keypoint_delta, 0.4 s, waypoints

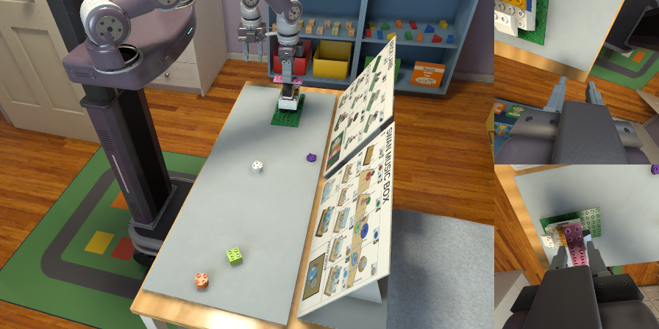R 94 707 1133, 1 100 0, -24 0 -97, 40. L -22 727 1300, -1 100 0, -99 -1 11, 40. Base. Camera 873, -4 70 71, 100 6 0

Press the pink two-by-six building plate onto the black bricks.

R500497500500501500500501500 L500500500 B500500500
